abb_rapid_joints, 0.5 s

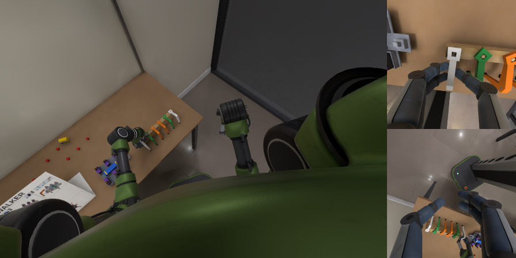R joints 0 -23 144 -16 -91 -158, 316 -247 319, -13 2 -99, -88 45 12, 25, tips 0 -22 146, 12 21 147, -12 21 147. L joints 3 -4 89 35 -69 109, 457 187 91, -3 5 -100, 49 -87 -6, 8, tips 0 13 145, 12 -11 147, -12 -12 146. Torso joints 845. Base. Camera 87 -18 1006, 36 -12 -93, -32 -95 0
T_ROB_R: MoveAbsJ [-0.3,-23.2,143.8,-16.0,-91.3,-158.2], vmax, fine, tool0;
T_ROB_R: g_MoveTo 25.1;
T_ROB_R: Set_thumb [0.0,-21.6,145.6];
T_ROB_R: Set_index [11.5,20.6,147.1];
T_ROB_R: Set_middle [-11.5,20.7,147.0];
T_ROB_L: MoveAbsJ [2.7,-4.2,88.5,34.7,-69.3,108.7], vmax, fine, tool0;
T_ROB_L: g_MoveTo 7.5;
T_ROB_L: Set_thumb [0.0,13.0,144.9];
T_ROB_L: Set_index [11.5,-11.3,146.9];
T_ROB_L: Set_middle [-11.5,-11.8,146.4];
Set_torso [845.0];
Set_base [0.0,0.0,0.0];

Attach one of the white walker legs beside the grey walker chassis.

T_ROB_R: MoveAbsJ [-0.4,-23.2,143.8,-16.1,-91.3,-158.2], vmax, fine, tool0;
T_ROB_R: g_MoveTo 25.4;
T_ROB_R: Set_thumb [0.0,-22.0,145.1];
T_ROB_R: Set_index [11.5,20.5,147.3];
T_ROB_R: Set_middle [-11.5,20.7,147.2];
T_ROB_L: MoveAbsJ [8.2,-3.4,96.1,36.0,-82.0,110.9], vmax, fine, tool0;
T_ROB_L: g_MoveTo 0.0;
T_ROB_L: Set_thumb [0.0,5.8,141.9];
T_ROB_L: Set_index [11.5,-3.9,144.1];
T_ROB_L: Set_middle [-11.5,-5.2,144.1];
Set_base [0.0,-0.1,0.0];
